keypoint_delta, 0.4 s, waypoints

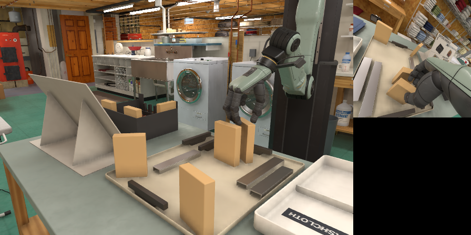R 210 232 771, 0 100 0, -98 0 -21, 35, tips 20 29 148, 31 83 150, 8 83 150, -14 48 80. Base. Camera 370, 0 28 96, 100 2 0

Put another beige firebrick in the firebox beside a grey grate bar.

R500515501505500500496500498t500500500i500501500m500500500r500500499 B500500500
